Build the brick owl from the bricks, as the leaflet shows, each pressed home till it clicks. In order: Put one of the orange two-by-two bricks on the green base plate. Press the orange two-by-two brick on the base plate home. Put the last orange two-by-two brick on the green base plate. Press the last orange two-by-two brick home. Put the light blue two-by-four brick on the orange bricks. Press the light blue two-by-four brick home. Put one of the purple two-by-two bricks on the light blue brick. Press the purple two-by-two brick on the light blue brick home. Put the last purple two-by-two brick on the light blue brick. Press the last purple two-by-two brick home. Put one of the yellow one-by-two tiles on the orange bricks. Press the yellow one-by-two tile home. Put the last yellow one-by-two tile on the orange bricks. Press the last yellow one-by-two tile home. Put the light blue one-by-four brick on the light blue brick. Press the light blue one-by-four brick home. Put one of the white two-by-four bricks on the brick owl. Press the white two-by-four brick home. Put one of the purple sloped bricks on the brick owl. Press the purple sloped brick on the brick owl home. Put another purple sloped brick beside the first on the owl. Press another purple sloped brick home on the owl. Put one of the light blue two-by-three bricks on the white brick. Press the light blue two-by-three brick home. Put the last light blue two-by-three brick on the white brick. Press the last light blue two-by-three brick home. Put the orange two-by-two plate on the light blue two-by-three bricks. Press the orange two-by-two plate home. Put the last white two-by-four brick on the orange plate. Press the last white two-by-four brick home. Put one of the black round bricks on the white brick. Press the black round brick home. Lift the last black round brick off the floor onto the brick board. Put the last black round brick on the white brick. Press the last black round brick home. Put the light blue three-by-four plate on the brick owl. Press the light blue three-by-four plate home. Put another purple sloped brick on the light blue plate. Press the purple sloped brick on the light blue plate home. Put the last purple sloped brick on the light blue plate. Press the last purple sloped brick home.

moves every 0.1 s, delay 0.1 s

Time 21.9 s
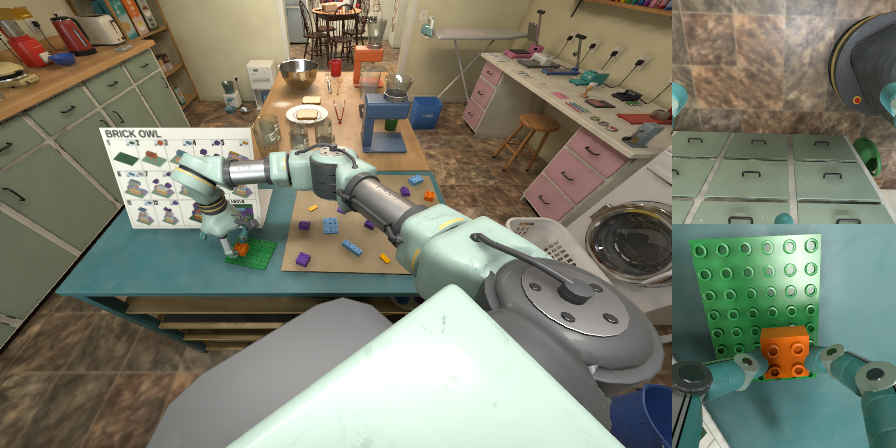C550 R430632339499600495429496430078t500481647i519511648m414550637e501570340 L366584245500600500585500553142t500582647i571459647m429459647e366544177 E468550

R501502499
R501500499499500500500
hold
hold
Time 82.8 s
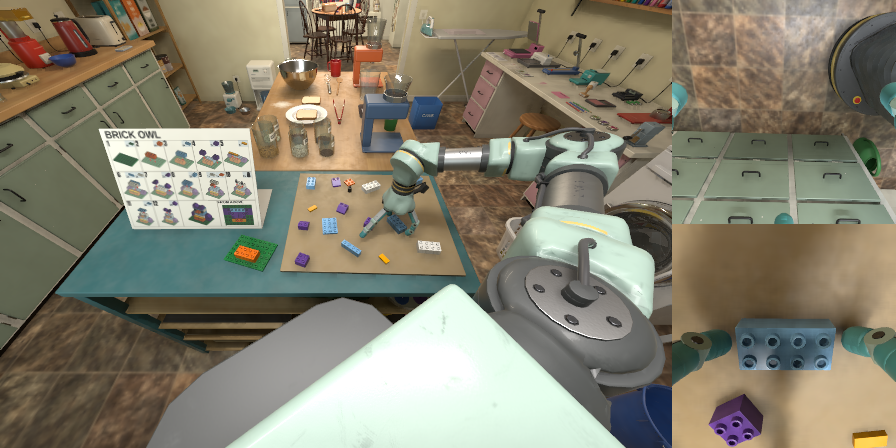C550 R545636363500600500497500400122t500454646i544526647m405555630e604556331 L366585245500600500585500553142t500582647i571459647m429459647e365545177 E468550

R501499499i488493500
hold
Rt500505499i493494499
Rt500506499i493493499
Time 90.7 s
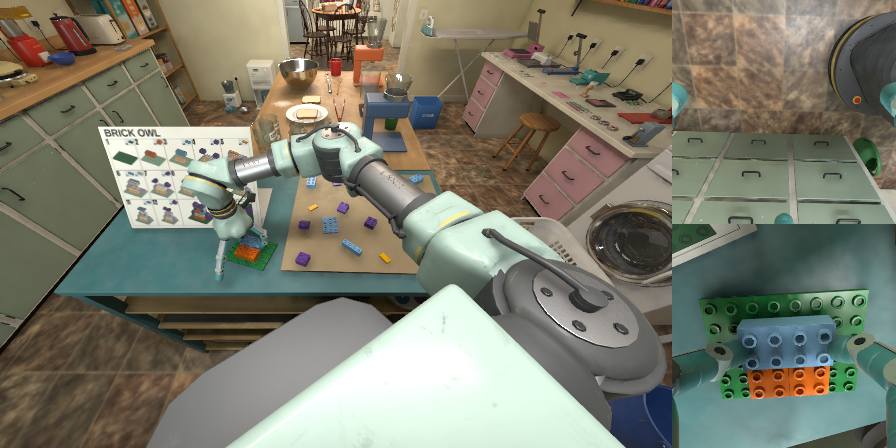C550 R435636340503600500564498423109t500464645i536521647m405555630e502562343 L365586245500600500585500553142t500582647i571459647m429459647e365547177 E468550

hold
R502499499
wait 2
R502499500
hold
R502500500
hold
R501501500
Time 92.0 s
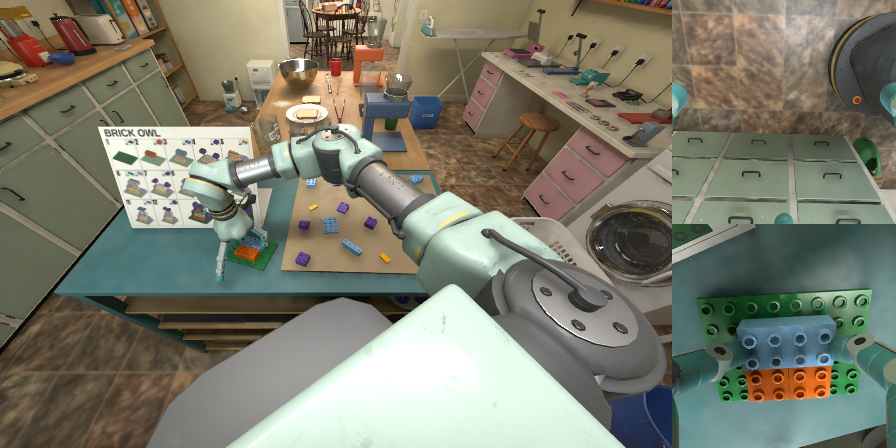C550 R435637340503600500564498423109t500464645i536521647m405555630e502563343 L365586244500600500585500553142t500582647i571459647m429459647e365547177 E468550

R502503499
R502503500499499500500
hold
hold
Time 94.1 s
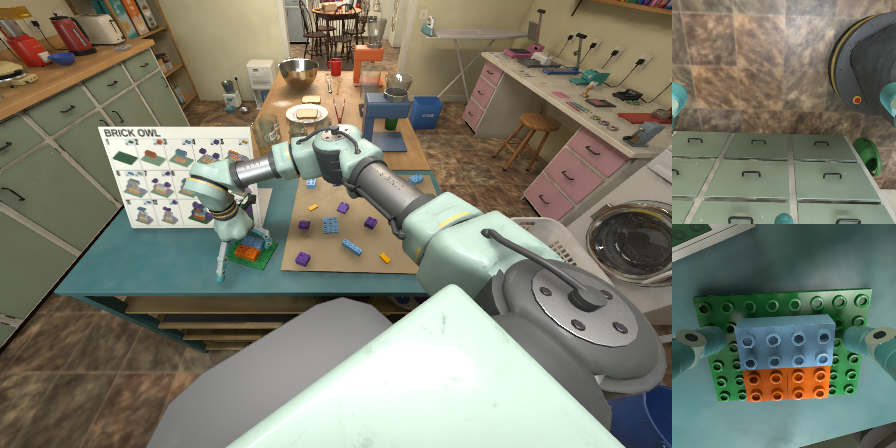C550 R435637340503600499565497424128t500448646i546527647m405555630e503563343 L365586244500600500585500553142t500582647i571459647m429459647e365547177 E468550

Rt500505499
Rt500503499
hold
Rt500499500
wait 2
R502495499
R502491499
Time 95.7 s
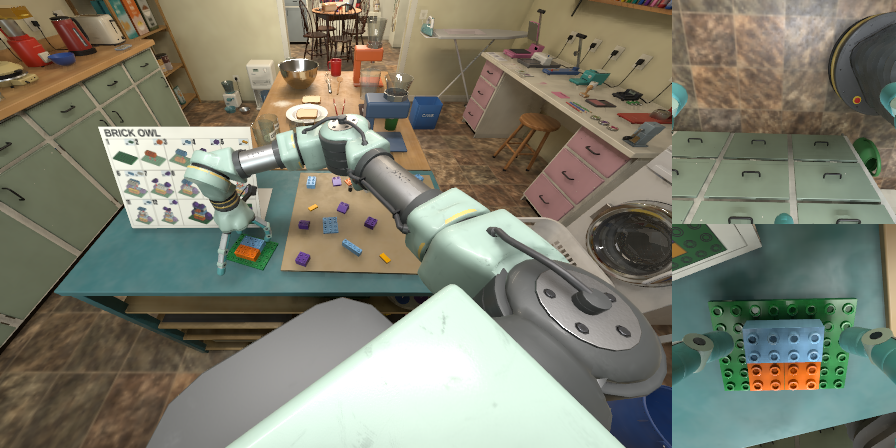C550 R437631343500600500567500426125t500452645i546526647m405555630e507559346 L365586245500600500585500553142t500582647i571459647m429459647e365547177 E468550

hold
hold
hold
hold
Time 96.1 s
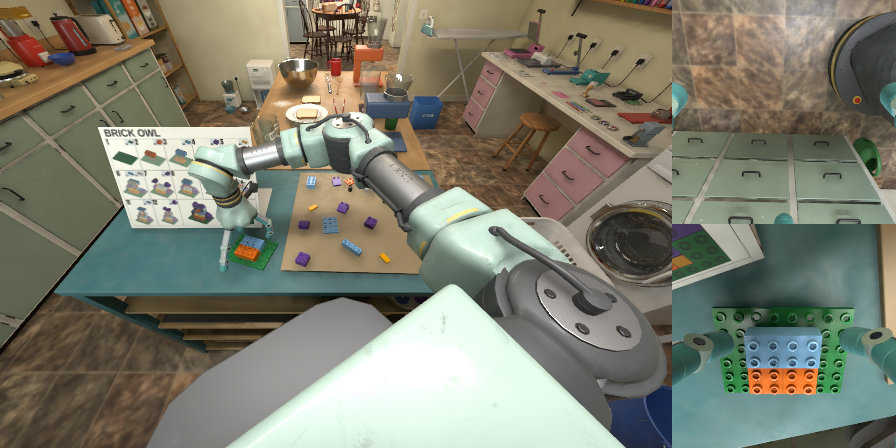C550 R437633343500600500569500428125t500452645i546526647m405555630e507560346 L366588242500600500584500554142t500582647i571459647m429459647e367549175 E468550

Rt500505500i492495500
Rt500516501i490494501
Rt500507505i494497503
Rt500507505i494497503
Rt500510503i494496503
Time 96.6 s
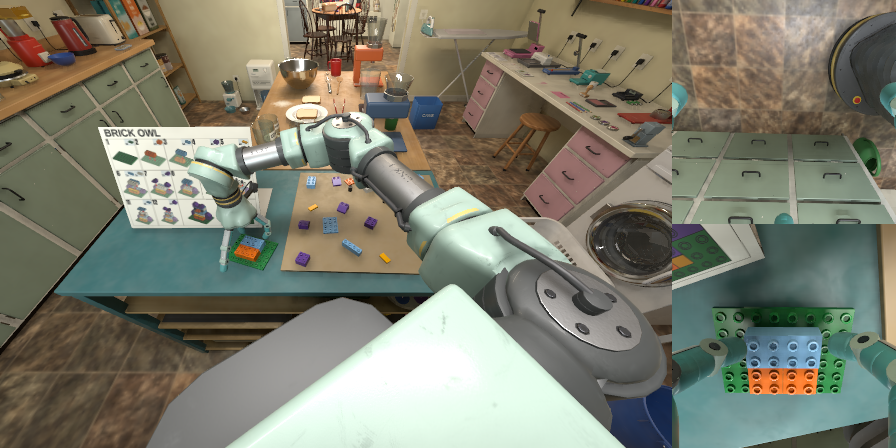C550 R437631344500600500568500427112t500461649i538522649m405555630e507558346 L364586244500600500585500553142t500582647i571459647m429459647e364547177 E468550

Rt500514500i493496502
Rt500515499i491495501
Rt500515498i490494500
Rt500515497i489494499
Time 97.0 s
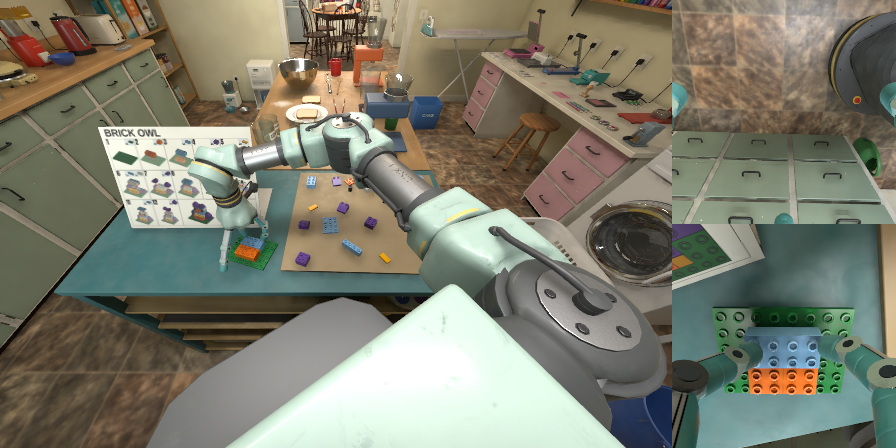C550 R437631344500600500568500427094t500478650i529517651m405555630e507558346 L365586245500600500585500553142t500582647i571459647m429459647e365547177 E468550

Rt500512497i489493498
Ri489493497
Ri489494497
Ri489494497
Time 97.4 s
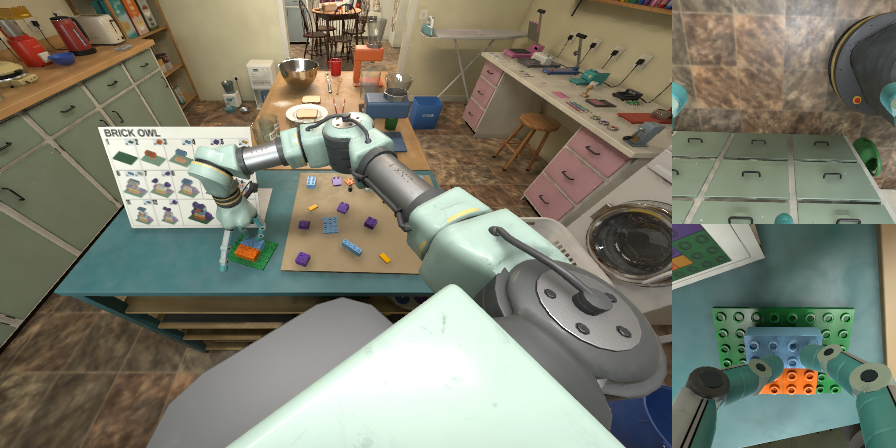C550 R437631344500600500568500427075t500492647i516509649m405555630e507558346 L364586244500600500585500553142t500582647i571459647m429459647e365547177 E468550

hold
hold
R502501500
R501503501500501500500
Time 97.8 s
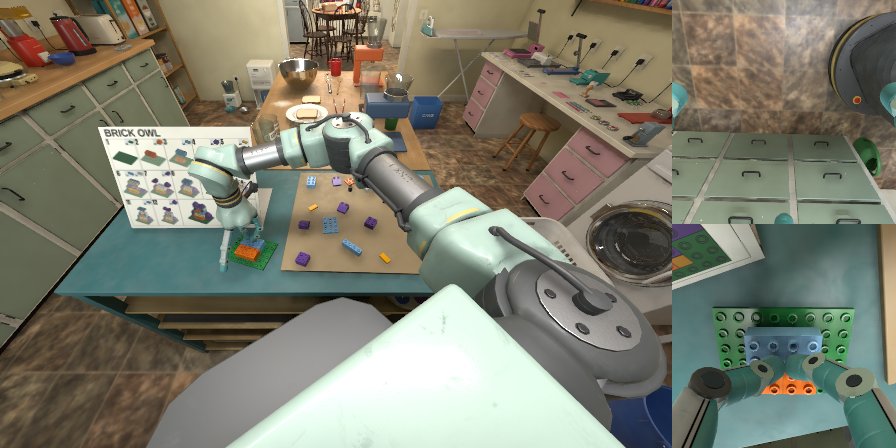C550 R437631344500600500568500427068t500492646i508504647m405555630e507558346 L364586245500600500585500553142t500582647i571459647m429459647e365547177 E468550

R501505501
R501505501
R501505500
R502505500
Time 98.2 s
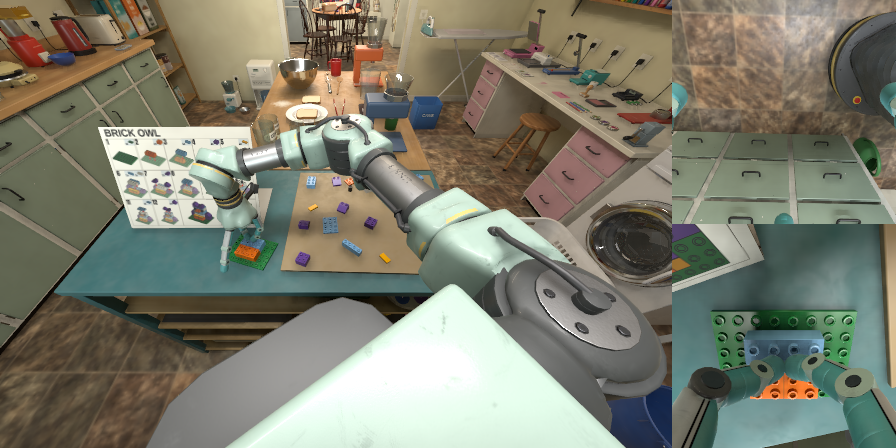C550 R437632344500600500568500426068t500492646i508504647m405555630e507560346 L364586245500600500585500553142t500582647i571459647m429459647e365547177 E468550

R502505500
R502506499
R502507499t500499501i498499499
R502509499t500498502i497499499
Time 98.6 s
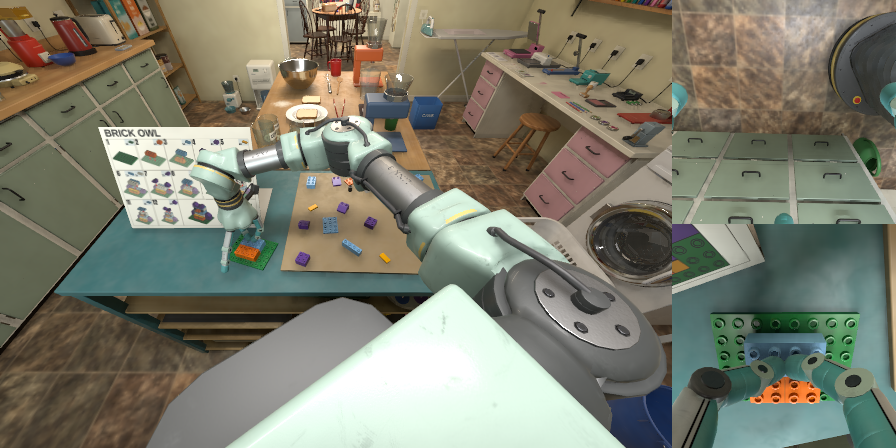C550 R437633345500600500568500426068t500493646i508504647m405555630e507560346 L364586244500600500585500553142t500582647i571459647m429459647e364547177 E468550

R502510499t500496503
R503511498t500495503i499499499
R503511498t500493504i500499500
Rt500492504
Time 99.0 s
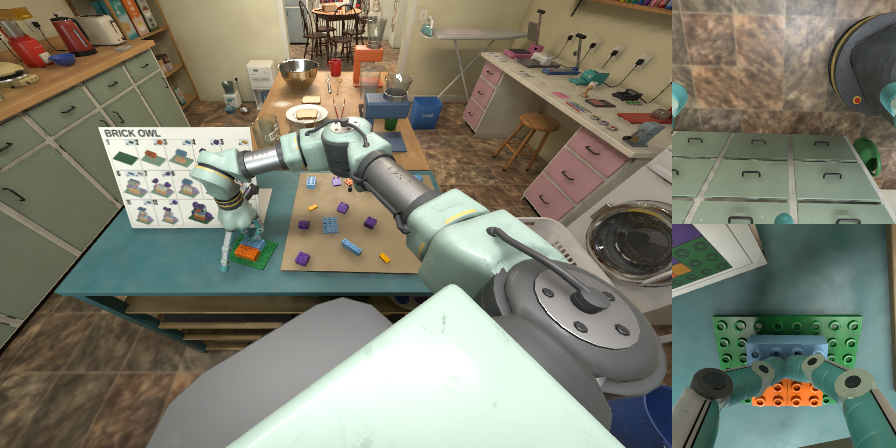C550 R436633346499600501567501426067t500494646i507505647m405555630e506560346 L364586245500600500585500553142t500582647i571459647m429459647e364547178 E468550

Rt500491504
Rt500490504
Rt500490504i500499500
Ri500498500
hold
R503510498
Rt500492504
Ri500499500
hold
R503511498
R503512498
R503513498
hold
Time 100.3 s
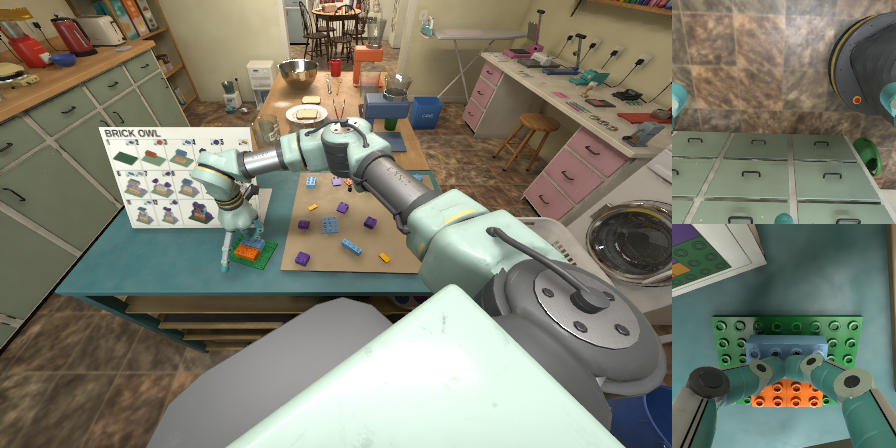C550 R436634346499600501567501426067t500493645i507504647m405555630e506561346 L364586245500600500585500553142t500582647i571459647m429459647e364547178 E468550

R503514498
R503514498t500498502i501500500
Rt500498503
Ri500499500
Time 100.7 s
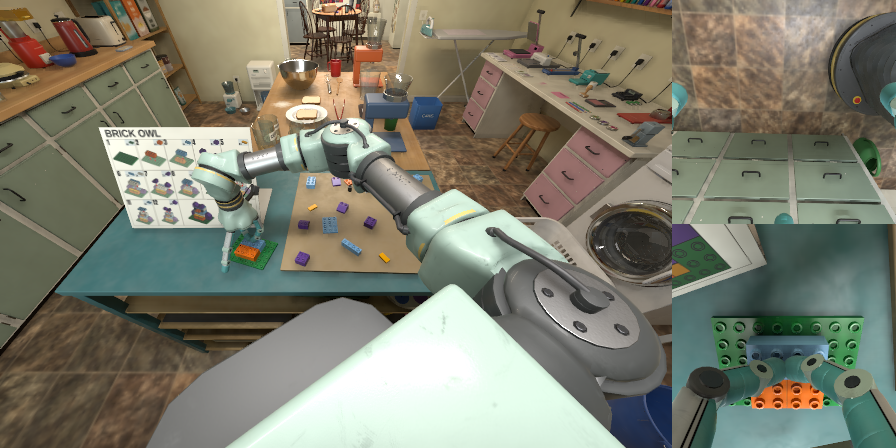C550 R436634346499600501568502426066t500495644i506505646m405555630e506561346 L364586245500600500585500553142t500582647i571459647m429459647e364547178 E468550

R504513497t500495505i501498501
Rt500492505i501498500
Rt500489506
Rt500487506
Rt500485506
Rt500484506i500498500
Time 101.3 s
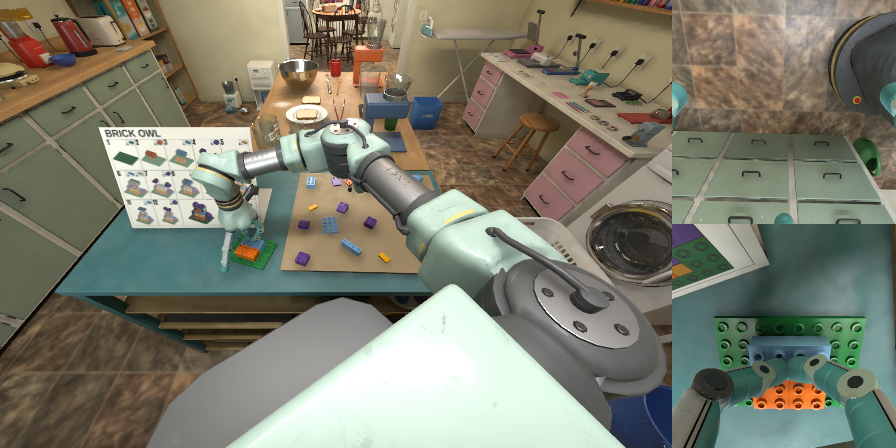C550 R436634346499600501568502426067t500494645i507505646m405555630e506561346 L364586245500600500585500553142t500582647i571459647m429459647e364547178 E468550

Rt500483506
Ri500498501
Rt500485507i500498501
R503510499t500486508
R503507499t500490507i502499501
R503504499t500492507
R503502498t500492506i501500500
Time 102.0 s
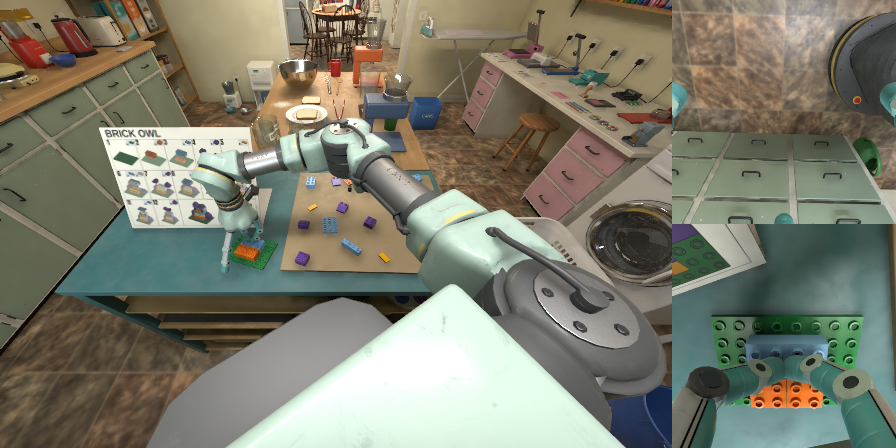C550 R436634346499600501568501426067t500494646i507504647m405555630e505561346 L364586245500600500585500553142t500582647i571459647m429459647e364547178 E468550

R503499498i500499499
R503497498t500492503i499499499
R502495499t500493500
R502492499t500492499
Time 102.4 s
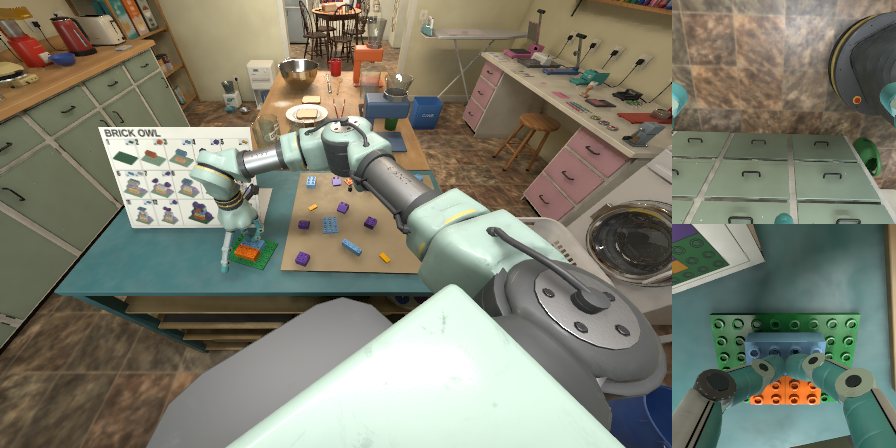C550 R437633345500600500568500426069t500491648i508505647m405555630e506560346 L364586245500600500585500553142t500582647i571459647m429459647e364547177 E468550

R501486497t500497498
R501481494t500504499
R500478493
R500477492t500505500
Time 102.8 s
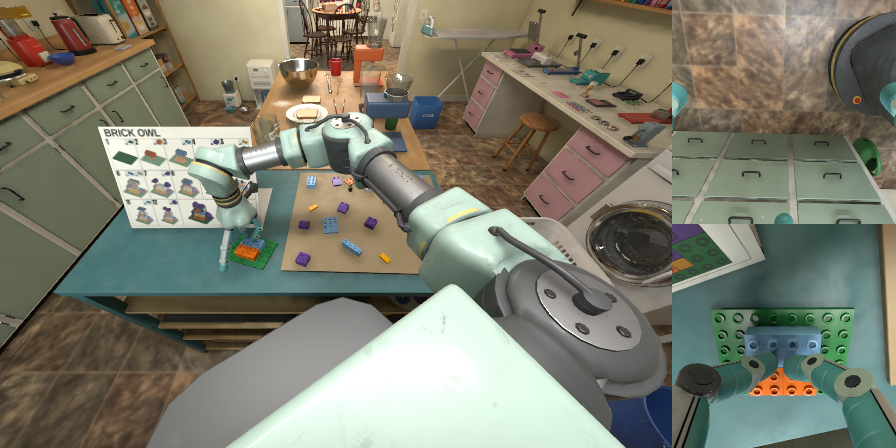C550 R437631343500600500569500427070t500488647i507504647m405555630e507559346 L366588242500600500584500554142t500582647i571459647m429459647e367548175 E468550

R499478492
R499479492
R499484494
hold
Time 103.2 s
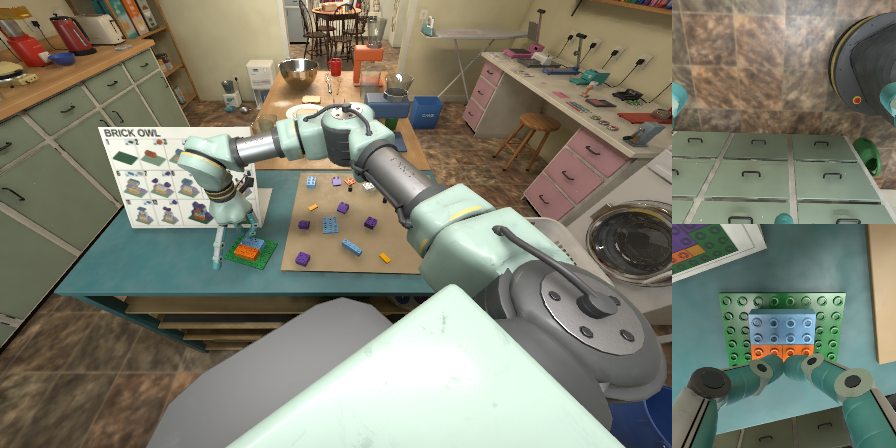C550 R436623342500600500568500426068t500491647i507504647m405555630e506553346 L364586245500600500585500553142t500582647i571459647m429459647e364547177 E468550

hold
hold
hold
Rt500491499i507504500
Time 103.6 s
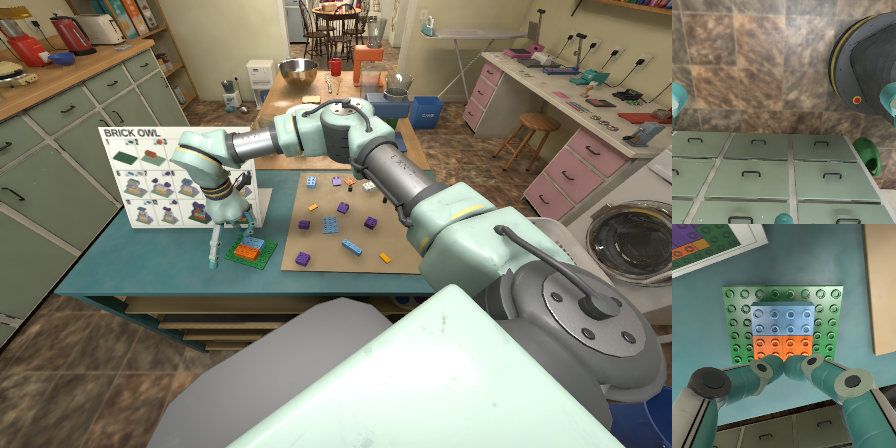C550 R436621341500600500568500426068t500491647i507504647m405555630e506552346 L365586245500600500585500553142t500582647i571459647m429459647e365547177 E468550

Rt500492499
Rt500492498i507504500
Rt500489500i507504499
Rt500487501i507504499
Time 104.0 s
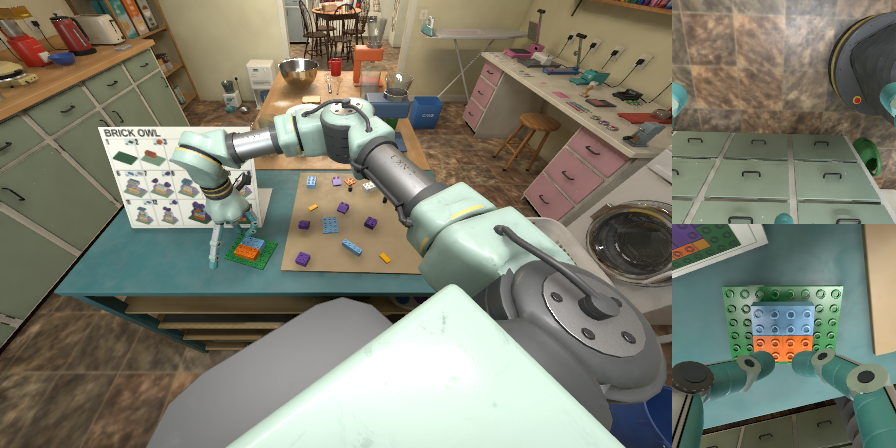C550 R436621341500600500568500426082t500480645i515509646m405555630e506552346 L365586245500600500585500553142t500582647i571459647m429459647e365547177 E468550

Rt500485501i507504500
Rt500489501i509505501
Rt500494500i510506501
Ri509505500
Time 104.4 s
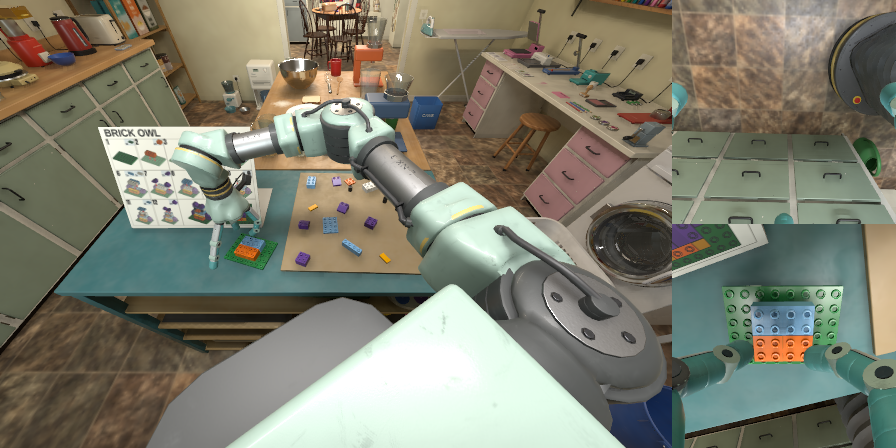C550 R436621341500600500568500426100t500465647i525515647m405555630e506552346 L365586245500600500585500553142t500582647i571459647m429459647e365547177 E468550

hold
hold
hold
R508498497
R516498495500501500500
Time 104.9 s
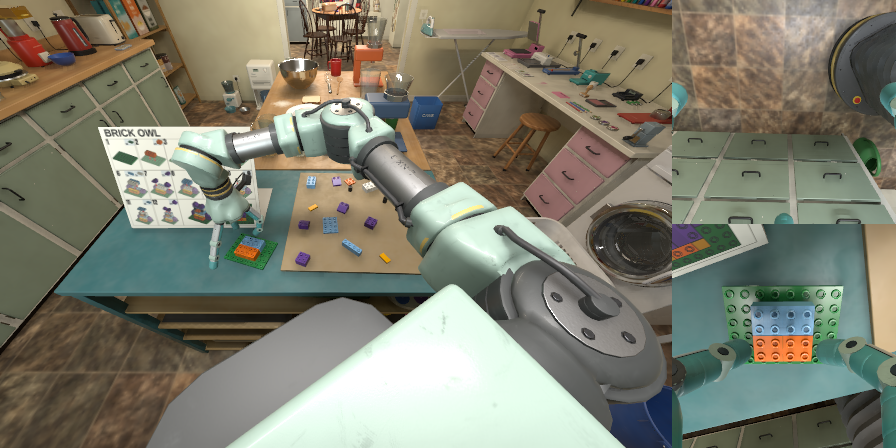C550 R436621341500600500568500426104t500465647i530518646m405555630e506552346 L365586245500600500585500553142t500582647i571459647m429459647e365547177 E468550

R526498493
R534498491500502500500
R542498488500503500500
R548498485500503500500
